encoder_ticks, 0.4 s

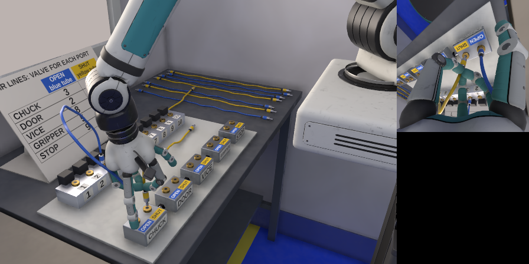R joints -38 43 104 -12 43 42, 458 269 970, -5 -21 -98, 99 9 -7, 0, tips 0 -10 133, 89 -29 145, 5 1 131, -6 6 132, -90 -29 145. Torso joints 840. Base. Camera 56 757 1442, 42 -77 -47, -88 -47 -1
1615,2540,3237,1915,2534,2523,0,0,-10,133,89,-29,145,5,1,131,-6,6,132,-90,-29,145,840,0,0,2048

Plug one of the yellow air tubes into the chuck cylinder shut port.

1605,2543,3264,1852,2477,2573,0,0,5,119,89,-29,145,-5,-6,121,5,-7,120,-90,-29,145,840,0,0,2048
